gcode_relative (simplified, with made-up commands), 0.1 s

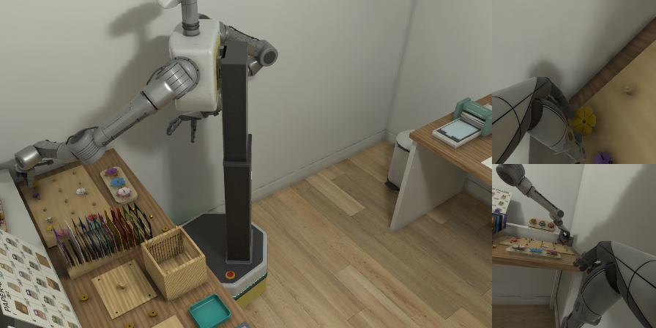R 163 -141 58, 32 54 -78, 87 16 47, 104, tips 9 -10 133, 25 112 135, 6 113 135, -11 113 131. L 776 206 30, 15 11 -98, -60 80 0, 14, tips 16 -29 122, 18 -72 123, 7 -47 76, -11 -44 68. Base. Camera -226 1709 1349, 3 -79 -62, -100 -4 0

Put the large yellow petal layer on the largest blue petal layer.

T2 G91 G1 X-13.6 Y-1.1 Z8.6 A-0.2 B0.0 C1.2 S10.5
T2 M100 (index) -0.1 1.4 0.3
